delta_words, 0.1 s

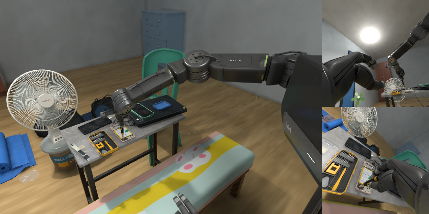R -176 500 712, 2 100 7, -36 -5 93, 6, tips 12 30 104, 19 48 105, 5 49 105, -8 36 46, -19 35 42. L 58 492 326, -43 19 88, 43 90 2, 41, tips 12 -13 105, 20 -66 106, 5 -66 105, -8 -34 55, -18 -33 50. Camera 602, 0 50 87, 100 0 0

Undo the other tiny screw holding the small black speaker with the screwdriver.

R down 2 close 6t500513496i499492497m500494497r500499501l500500500 L right 0 tipaway 0t500500500r500500500l500500499
